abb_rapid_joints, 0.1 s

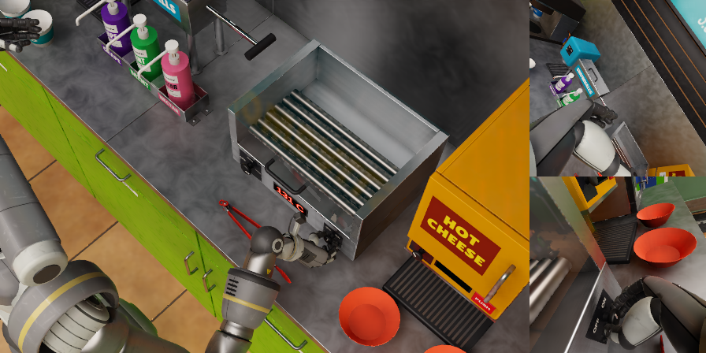R joints 31 37 -20 102 5 -79 138, 652 -340 946, 79 22 -57, 0 -93 -36, 17, tips 13 25 104, 18 54 105, 3 54 104, -11 51 102, -23 52 92. L joints 141 55 -46 126 -86 104 -11, 346 146 1528, 65 -75 -9, -66 -63 41, 81, tips 13 10 103, 18 -89 104, 3 -89 105, -11 -90 102, -24 -88 86. Torso joints 260. Camera 70 -737 2446, 35 36 -87, 70 -71 -1
T_ROB_R: MoveAbsJ [31.0,37.2,-19.7,102.0,5.3,-79.3,138.1], vmax, fine, tool0;
T_ROB_R: g_MoveTo 16.8;
T_ROB_R: Set_thumb [12.7,24.8,103.7];
T_ROB_R: Set_index [17.6,54.1,104.8];
T_ROB_R: Set_middle [3.2,54.3,104.4];
T_ROB_R: Set_ring [-10.5,50.6,102.4];
T_ROB_R: Set_little [-23.3,52.2,92.0];
T_ROB_L: MoveAbsJ [141.3,54.6,-46.4,126.3,-86.3,103.5,-10.8], vmax, fine, tool0;
T_ROB_L: g_MoveTo 80.6;
T_ROB_L: Set_thumb [12.6,10.3,103.3];
T_ROB_L: Set_index [17.8,-89.0,104.3];
T_ROB_L: Set_middle [3.3,-89.5,105.3];
T_ROB_L: Set_ring [-10.6,-90.1,102.1];
T_ROB_L: Set_little [-23.6,-87.9,85.7];
Set_torso [260.0];

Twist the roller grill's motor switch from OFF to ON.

T_ROB_R: MoveAbsJ [29.8,37.5,-15.3,101.2,14.5,-76.8,138.6], vmax, fine, tool0;
T_ROB_R: g_MoveTo 2.0;
T_ROB_R: Set_thumb [16.0,44.8,95.8];
T_ROB_R: Set_index [16.7,42.6,100.8];
T_ROB_R: Set_middle [3.7,49.3,102.5];
T_ROB_R: Set_ring [-10.5,50.5,102.4];
T_ROB_R: Set_little [-23.3,52.9,92.0];
T_ROB_L: MoveAbsJ [141.3,54.6,-46.4,126.4,-86.3,103.5,-10.7], vmax, fine, tool0;
